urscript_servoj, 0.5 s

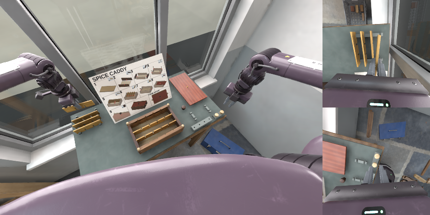R joints 105 74 -124 95 -70 3 -20, 434 -440 151, 0 0 -100, -77 -64 0, 17. L joints 97 49 -121 70 -66 12 35, 552 395 143, 1 0 -100, 98 22 1, 5. Torso joints 836. Base. Camera 124 -10 712, 52 -8 -85, -15 -99 0
servoj([1.8305, 1.2905, -2.1605, 1.6583, -1.2241, 0.0455, -0.3435]) # right
rq_move(215) # right
servoj([1.6892, 0.8532, -2.1111, 1.2237, -1.1603, 0.2168, 0.6142]) # left
rq_move(242) # left
set_torso([0.836])
set_base([0.000, 0.000, 0.0000])

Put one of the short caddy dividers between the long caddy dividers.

servoj([1.8285, 1.2873, -2.1611, 1.6543, -1.2223, 0.0471, -0.3442]) # right
servoj([1.8207, 0.9017, -2.1164, 1.7191, -1.2014, 0.1040, 0.3749]) # left
rq_move(254) # left
set_base([0.000, 0.000, 0.0001])
